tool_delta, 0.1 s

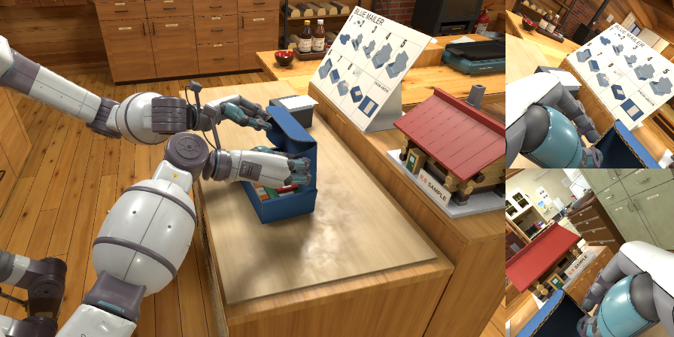R 93 449 669, 61 38 70, 75 0 -66, 6, tips 23 45 153, 28 74 155, 6 70 153. L 31 448 847, 91 37 -17, -18 0 -98, 6, tips 23 -45 153, 29 -74 156, 6 -69 153. Base. Camera 1388, 0 57 82, 100 1 0

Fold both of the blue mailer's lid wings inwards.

R501493504503500499507t499494500i501503499m500508501 L500506504497500501506t499506500i500498499m500492501 B500500500
